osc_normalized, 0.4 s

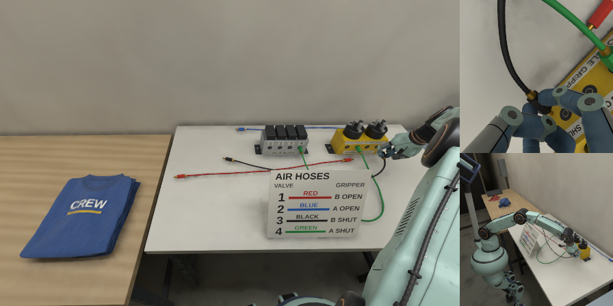R 434 -557 58, 30 -2 -96, 95 -5 30, 19, tips 0 28 100, 9 6 141, -13 -1 142. Base. Camera 49 193 670, 66 -15 -74, -22 -98 0

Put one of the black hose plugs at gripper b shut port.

[0.080, 0.011, -0.006, 0.002, 0.010, 0.120, 0.95, 0.000, 0.000, 0.000, 0.000, 0.000, 0.000, 0.000, 0.000, 0.000, 0.000, 0.000, 0.000]
